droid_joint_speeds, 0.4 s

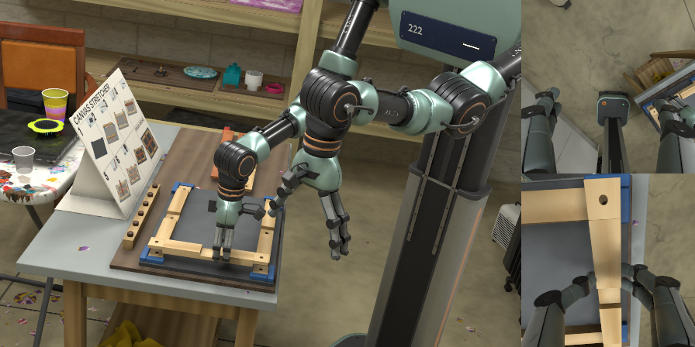R joints 19 -2 57 -1 -74 -38, 507 -215 64, 2 2 -100, 78 62 3, 27, tips 0 -22 145, 12 22 146, -12 22 146. L joints 51 -16 52 -10 -104 100, 640 94 339, 0 0 -100, 0 -100 0, 126, tips 0 75 145, 12 -74 147, -12 -74 147. Torso joints 932. Base. Camera 1392 623 891, -68 -58 -45, -69 71 13

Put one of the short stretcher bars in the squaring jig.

[0.03, -0.02, -0.11, -0.06, 0.09, 0.03, 0.90, 0.000, 0.000, 0.000, 0.000, 0.000, 0.000, 0.000, 0.000, 0.000, 0.00, 0.00, 0.00, 0.00, 0.00, 0.00, 0.00, 0.000, 0.000, 0.000, 0.000, 0.000, 0.000, 0.000, 0.000, 0.000, 0.000, 0.000, 0.000, 0.000]
